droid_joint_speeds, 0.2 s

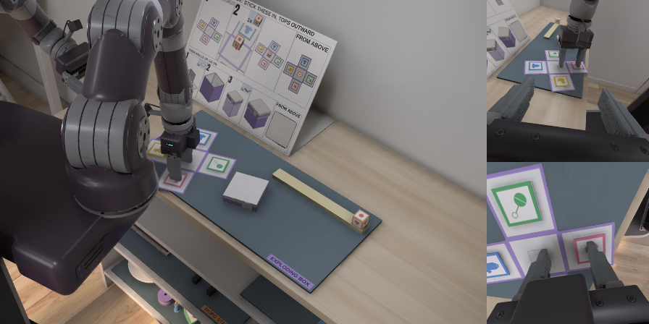R joints -20 57 32 78 0 13 100, 418 -59 824, -1 0 -100, -99 -16 1, 56. L joints 24 76 27 43 -128 -90 -151, 469 178 941, -15 -93 -34, -99 15 1, 94. Torso joints 830. Base. Camera -425 -655 1816, 64 33 -69, 47 -88 1

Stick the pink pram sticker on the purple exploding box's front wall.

[0.00, -0.04, 0.00, 0.03, 0.03, 0.02, -0.03, 0.41, 0.00, 0.00, 0.00, 0.00, 0.00, 0.00, 0.00, 0.00, 0.000, 0.000, 0.000, 0.00]
